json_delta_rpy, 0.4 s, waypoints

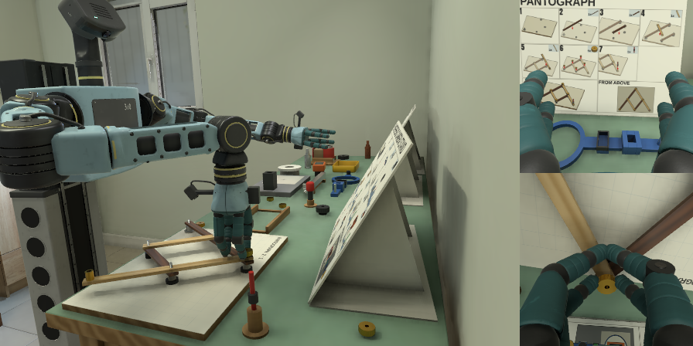R 495 -250 43, -1 0 -100, -2 100 0, 0, tips 19 -4 131, 19 6 131, -19 16 130, -19 -15 130. L 645 464 165, 98 -14 -12, -14 -99 0, 112, tips 19 66 131, 19 -66 131, -19 -66 131, -19 66 131. Base. Camera 701 -894 326, -22 95 -20, 98 21 -5

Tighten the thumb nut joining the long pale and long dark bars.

{"right": {"position": {"x": 3.8, "y": 9.5, "z": 0.1}, "rotation": {"roll": 0.2, "pitch": -0.4, "yaw": -32.2}, "thumb": {"thumb_x": 0.0, "thumb_y": 15.0, "thumb_z": -7.7}, "index": {"index_x": 0.0, "index_y": -22.7, "index_z": -13.5}, "middle": {"middle_x": 0.0, "middle_y": -21.7, "middle_z": -10.2}, "ring": {"ring_x": 0.0, "ring_y": 21.4, "ring_z": -10.1}}, "left": {"position": {"x": 0.1, "y": -0.2, "z": 0.0}}}
